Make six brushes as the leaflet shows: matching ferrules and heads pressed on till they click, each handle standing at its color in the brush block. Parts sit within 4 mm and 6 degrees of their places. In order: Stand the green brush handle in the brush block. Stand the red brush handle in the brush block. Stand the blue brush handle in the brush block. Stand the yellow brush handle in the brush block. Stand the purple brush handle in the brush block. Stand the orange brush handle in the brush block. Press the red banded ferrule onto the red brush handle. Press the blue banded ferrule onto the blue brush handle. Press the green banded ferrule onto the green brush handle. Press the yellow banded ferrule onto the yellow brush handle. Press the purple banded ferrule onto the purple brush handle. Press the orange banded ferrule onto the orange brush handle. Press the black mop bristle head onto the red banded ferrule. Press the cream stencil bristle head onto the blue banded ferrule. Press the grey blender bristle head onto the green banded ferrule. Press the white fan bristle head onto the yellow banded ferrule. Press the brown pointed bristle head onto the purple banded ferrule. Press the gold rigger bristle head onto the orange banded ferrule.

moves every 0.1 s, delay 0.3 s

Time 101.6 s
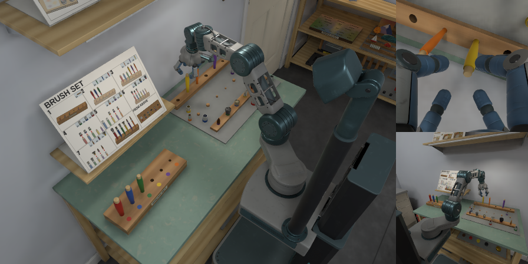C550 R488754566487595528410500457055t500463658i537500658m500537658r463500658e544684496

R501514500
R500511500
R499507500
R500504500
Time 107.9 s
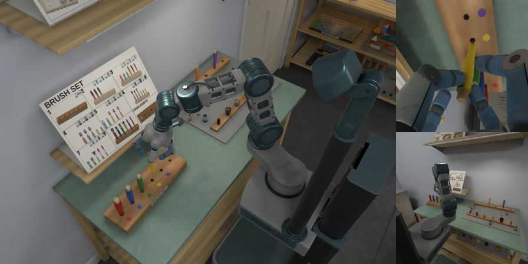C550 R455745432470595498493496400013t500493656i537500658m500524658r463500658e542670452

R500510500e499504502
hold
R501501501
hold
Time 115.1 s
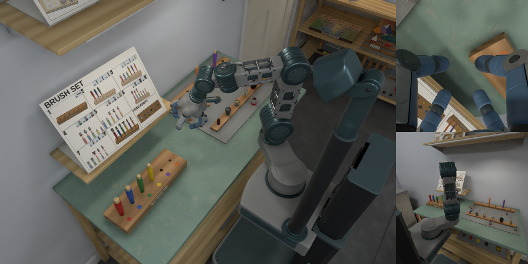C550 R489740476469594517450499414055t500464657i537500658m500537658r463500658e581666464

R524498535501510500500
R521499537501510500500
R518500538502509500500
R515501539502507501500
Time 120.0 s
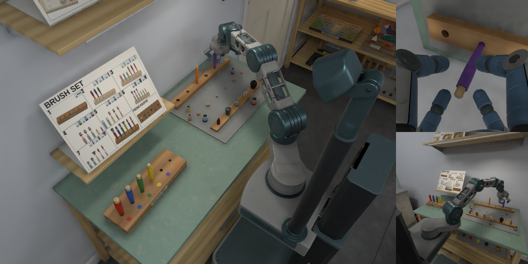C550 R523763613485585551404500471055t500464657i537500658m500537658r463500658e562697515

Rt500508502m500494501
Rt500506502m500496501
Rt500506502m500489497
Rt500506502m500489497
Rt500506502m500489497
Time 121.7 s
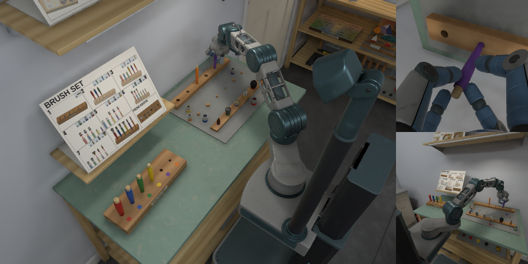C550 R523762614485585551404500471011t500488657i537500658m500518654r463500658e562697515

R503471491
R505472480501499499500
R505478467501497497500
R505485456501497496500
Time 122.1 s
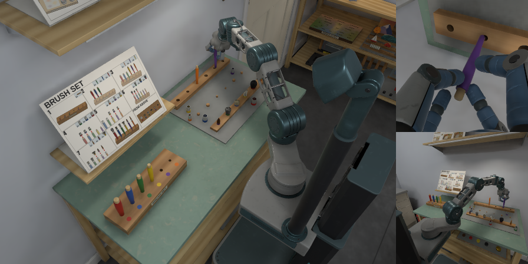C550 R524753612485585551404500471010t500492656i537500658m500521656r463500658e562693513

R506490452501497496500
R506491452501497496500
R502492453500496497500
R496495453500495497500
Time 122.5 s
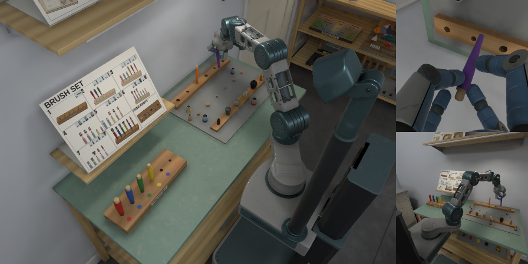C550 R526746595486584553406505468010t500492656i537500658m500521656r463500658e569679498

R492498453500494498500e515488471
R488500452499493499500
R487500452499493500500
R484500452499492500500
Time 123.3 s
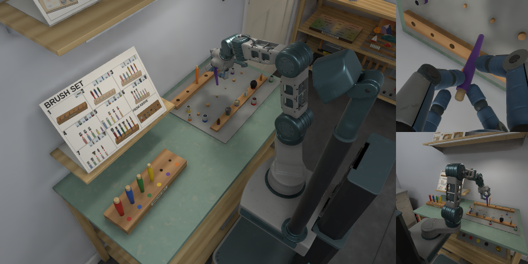C550 R520743555480583552413509451010t500492656i537500658m500522656r463500658e582668473

R486501453499492500500
R487500453499493500500
R486500452499493500500
R487500452499492499500
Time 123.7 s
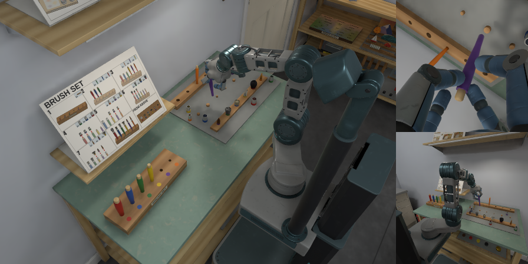C550 R514743535475583549419509442010t500492656i537500658m500522656r463500658e587666466

R487500454499492499500
R486500454499493500500
R485501455499493500500
R483501456500491500500
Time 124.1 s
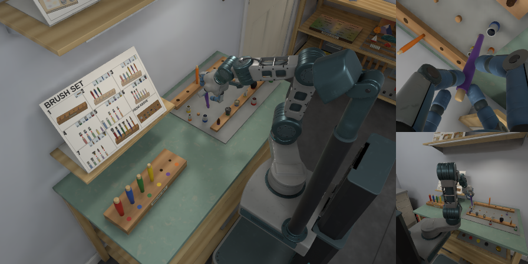C550 R509743514470584546426509433010t500492656i537500658m500522656r463500658e592667463

R479501458500489499500
R475501459500488499500
R473501460499487500500
R474501460499486500500
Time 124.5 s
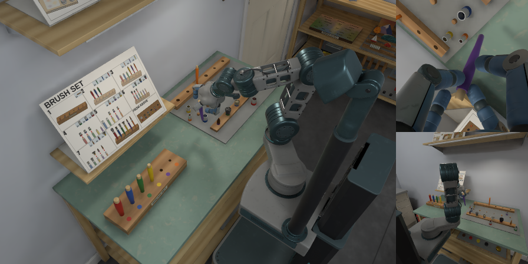C550 R502743495464584541435509424010t500492656i537500658m500522656r463500658e591667466

R474500461500486500500
R473500460500486500500
R473501460499486500500
R473501460499486500500
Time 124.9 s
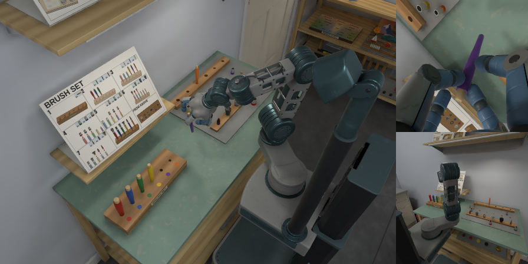C550 R490744478457584533451510413010t500492656i537500658m500522656r463500658e583667466

R473500461500487500500
R471499462500488500500
R469497464500490501500
R468498467500492501500
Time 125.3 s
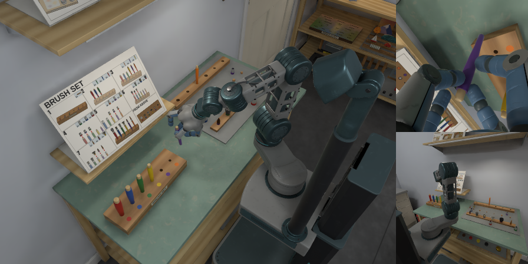C550 R478744461452584524470510405010t500492656i537500658m500522656r463500658e574666464

R472503473500494501500
R479510480499495500500
R488517489
R495520495
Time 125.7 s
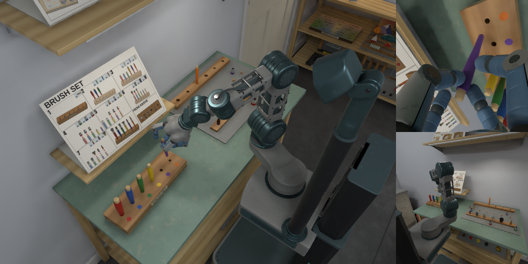C550 R465744446449584518482510402010t500492656i537500658m500522656r463500658e561666458

R498517498500500501500
R500511500
R500505500
hold
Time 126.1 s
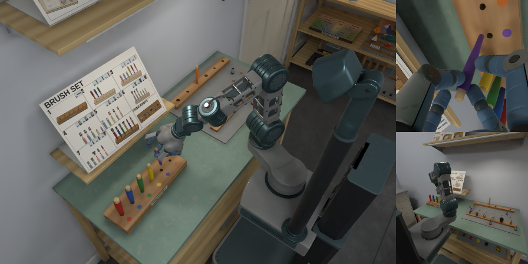C550 R462752443448584516484509402010t500492656i537500658m500522656r463500658e556667455

hold
hold
hold
R501500501499500500500
R501500501498500500500
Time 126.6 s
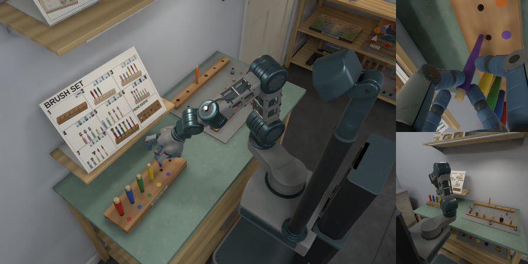C550 R462753443448584516484509402010t500492656i537500658m500522656r463500658e555667454

R502500502497500501500
R502500502495500501500
R502501503493500501500
R502502504492500501500
R502502503493500501500
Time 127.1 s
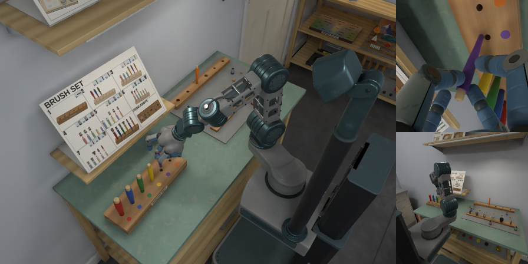C550 R462753443448584513484505402010t500493656i537500658m500522656r463500658e557667456

R502501503495500500500
R501501501496499500500
hold
hold
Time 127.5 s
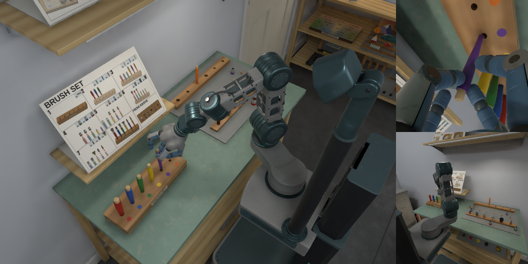C550 R463754444447584505483495402010t500493656i537500658m500522656r463500658e560667458

R500500500
hold
hold
hold
R500501500
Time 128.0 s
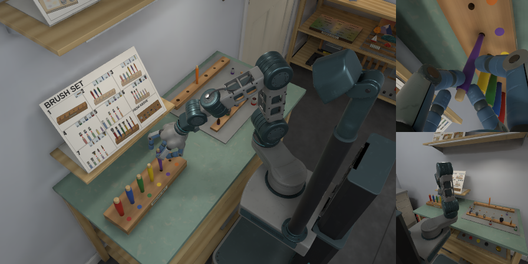C550 R463754444447584502484493402010t500493656i537500658m500522656r463500658e560667459

R499503499
hold
R500502500
hold
R500502500
R500504499
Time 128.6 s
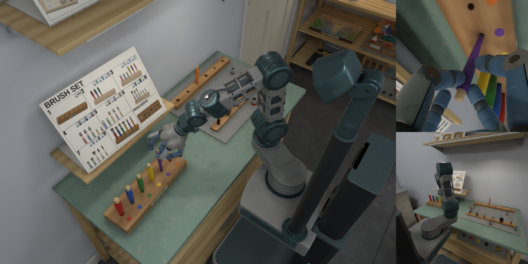C550 R463755444447585502484493402010t500493656i537500658m500522656r463500658e560667458

R500505499
R500506500
R500507500
R500509500
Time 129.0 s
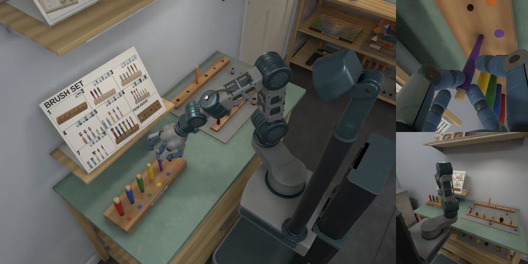C550 R463756444447585502484493402010t500493656i537500658m500522656r463500658e559667458

R500509500
R500508501
R500506500
R500504500
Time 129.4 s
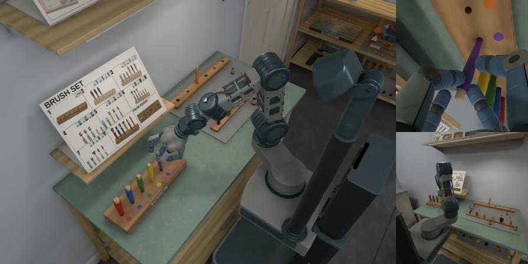C550 R463760444447585502484493402010t500493656i537500658m500522656r463500658e557667458

R500503500
R500502500
hold
hold
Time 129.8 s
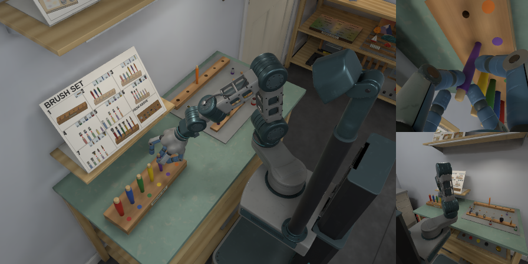C550 R463762444447585502484493402010t500493656i537500658m500522656r463500658e556667457

Rt500498501m500493497
Rt500499500m500499500
Rt500498500i502500500m500502500r498500500
R500500500t500498499i505500500m500505500r495500500
R500498500t500484500i511500500m500512500r489500500
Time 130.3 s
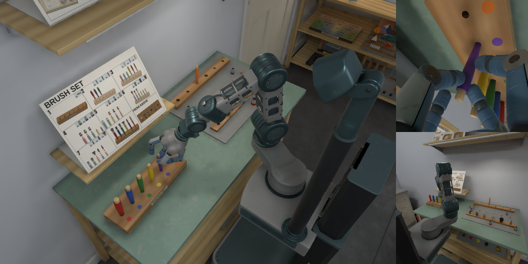C550 R463762444446584502484493402011t500491656i537500658m500522656r463500658e556667457

R500495500t500477500i511500500m500517501r489500500
R500490500t500476501i506500500m500511501r495500500
R500486500t500486501i498500500m500505501r502500500
R500481501i493500500r507500500
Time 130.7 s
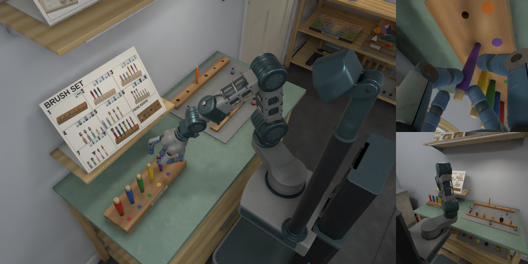C550 R463762444447585502484493402028t500482656i544500658m500529656r456500658e556667457

R499476501i491500500r509500500
R500475500i492500499
R500477499
R500481500i498500500
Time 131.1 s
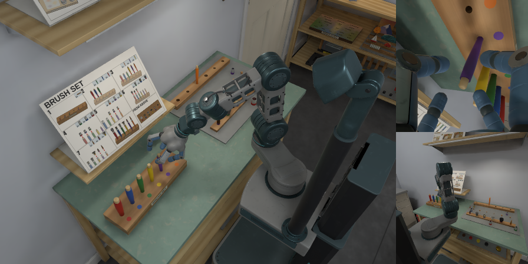C550 R463755444447584502484493402054t500464657i543500658m500537657r457500658e560667459

R500486501i499500500
R500490501
R500494500
hold
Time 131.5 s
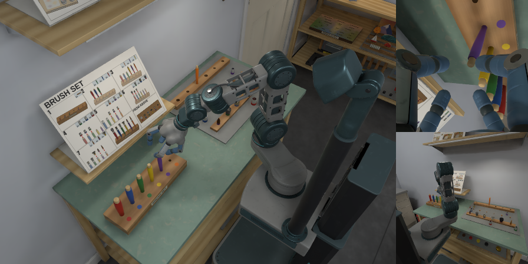C550 R463746444447585502484493402054t500463657i538500657m500537657r462500658e564666460

hold
hold
R502500503500501500500
R505499507500502500500
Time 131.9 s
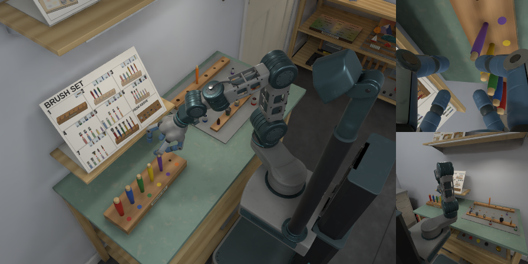C550 R463744444447585502484493402054t500463657i537500657m500537657r462500658e564666460

R510499513500504499500
R515499518500506498500
R520499525500508497500
R524497531500510497500
R527497535500511497500
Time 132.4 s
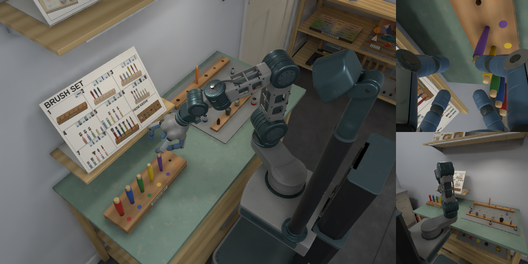C550 R466743448447585505480493402054t500463657i537500657m500537657r462500658e568666461

R528496535500511497500
R528497535500511496500
R527497535500511496500
R526497534501510496500e517498503
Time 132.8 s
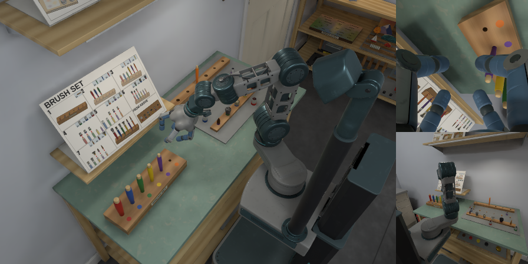C550 R477742462452587512466494406054t500463657i537500657m500537657r462500658e578667464

R526497533501510497500
R527497533500511497500
R525498534500511497500
R522498536500511496500
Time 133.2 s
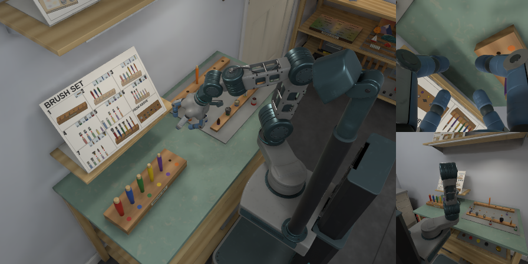C550 R488741477459589519451496413054t500463657i537500657m500537657r462500658e586666465

R521498537500510496500
R516498538500509497500
R512499538500508498500
R506500541500507499500
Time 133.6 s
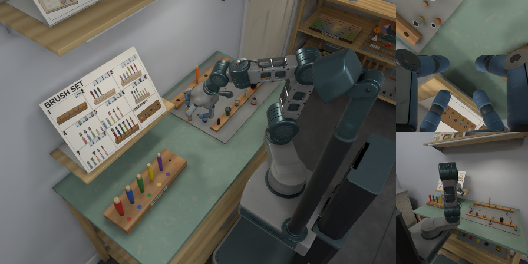C550 R499740492467591525438499422054t500463657i537500657m500537657r462500658e590666464

R502501543499507499500
R500501545499507499500
R499501545500507499500
R500501545500506500500
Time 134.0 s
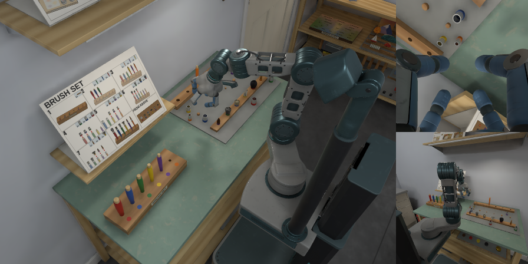C550 R503740509472592527429500429054t500463657i537500657m500537657r462500658e585666465

R500502545500506500500
R500502544500506500500e482507522
R499501543499507499500
R500501543499507499500
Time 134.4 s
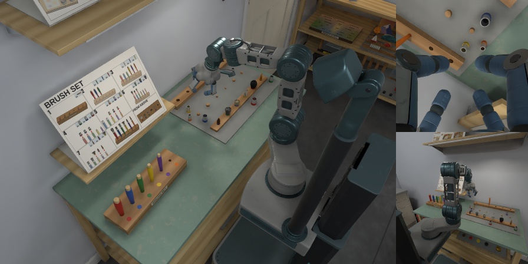C550 R503740529476593528423499436054t500463657i537500657m500537657r462500658e576667471

R500502544500506500500
R501502544500506500500
R502500545500507500500
R500501544500507499500
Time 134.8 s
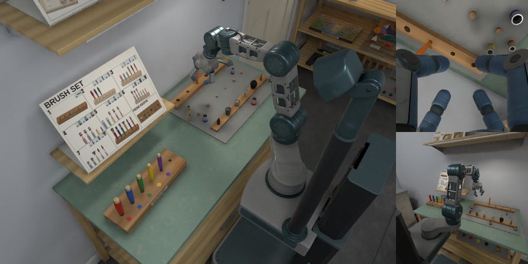C550 R503741548480594528417500444054t500463657i537500657m500537657r462500658e567671482

R498503542500506499500
R496507538500504500500
R495510533500503500500
R494513525
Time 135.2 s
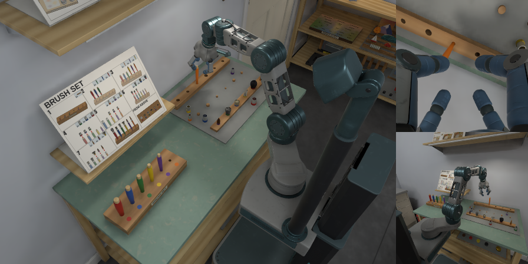C550 R503742567484594529412500452054t500463657i537500657m500537657r462500658e558678494

R493514518
R494510511
R496505507
R497502503
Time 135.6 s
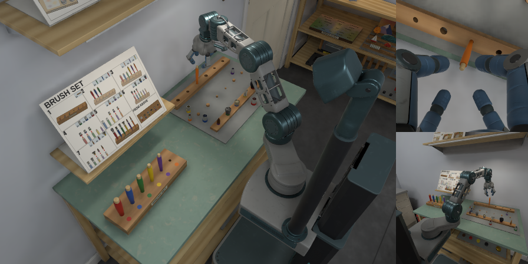C550 R501746579486595528411500455054t500463657i537500657m500537657r462500658e551686503

hold
hold
hold
hold
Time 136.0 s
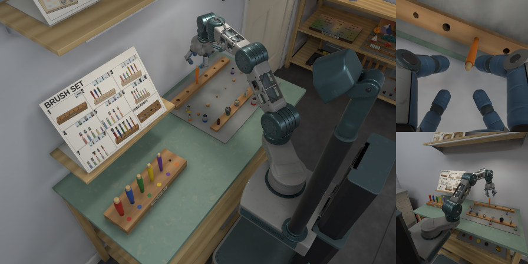C550 R499749582485595529411500455054t500463657i537500657m500537657r462500658e550688504

R500501500
R500503500
R500507500
R500511500
R500515500
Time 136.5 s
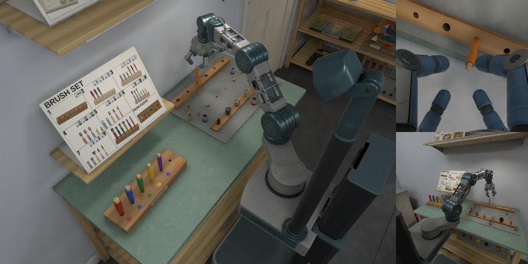C550 R499749582485595529411500455054t500463657i537500657m500537657r462500658e550688504

R499519499
R499519500
R500517500
R501513500
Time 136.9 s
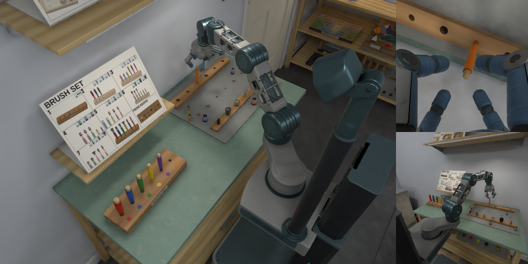C550 R499756582486595529411500455054t500463657i537500657m500537657r462500658e550689504

R500511499
R499508499
R500505499
hold
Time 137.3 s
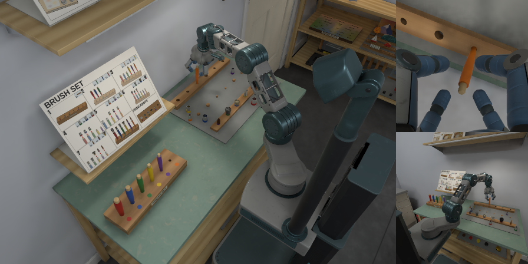C550 R499762582485595529411500455054t500463657i537500657m500537657r462500658e550690505

hold
hold
Rt500508501m500496501
Rt500506502
Rt500506502m500494500
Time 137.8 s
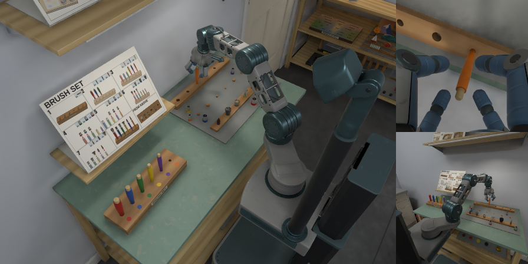C550 R499763582485595529411500455054t500463657i537500657m500537657r462500658e550690505

Rt500507501m500492499
Rt500509499m500492498
Rt500510498m500492498
Rt500511498m500492498
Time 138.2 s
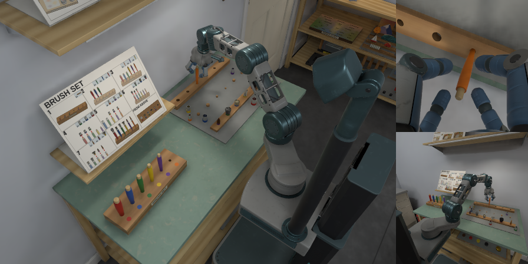C550 R499763582485595529411500455041t500471659i537500657m500531658r462500658e550690505

Rt500511497m500493498
Rt500511497m500493498
Rt500512496m500493498
Rt500511496m500493498
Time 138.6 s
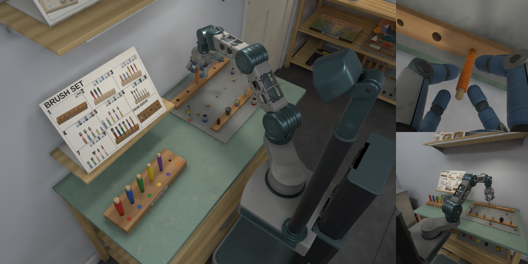C550 R499763582485595529411500455018t500484657i537500657m500522656r462500658e550690505

Rt500511495
Rt500512494
R500496500m500492497
R500491500m500496499e502501500
